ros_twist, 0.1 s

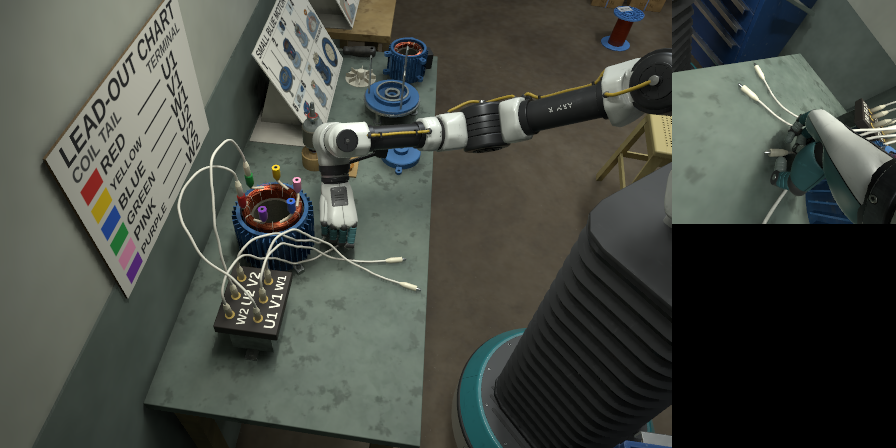R 460 -456 16, 5 2 -100, 37 93 3, 13, tips 18 27 107, 17 67 108, 7 43 74, -10 40 66, -21 39 59. Base. Camera 834 143 911, -33 -55 -77, -86 51 0

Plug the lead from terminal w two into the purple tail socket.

twist: {linear: {x: 0.008, y: -0.002, z: -0.033}, angular: {x: 0.00, y: 0.00, z: 0.00}}
gripper: {position: 0.013}
thumb: {thumb_x: 0.000, thumb_y: 0.000, thumb_z: 0.000}
index: {index_x: 0.000, index_y: 0.000, index_z: 0.000}
middle: {middle_x: 0.000, middle_y: 0.000, middle_z: 0.000}
ring: {ring_x: 0.000, ring_y: 0.000, ring_z: 0.000}
little: {little_x: 0.000, little_y: 0.000, little_z: 0.000}
cmd_vel: {linear: {x: 0.000, y: 0.000}, angular: {z: 0.00}}
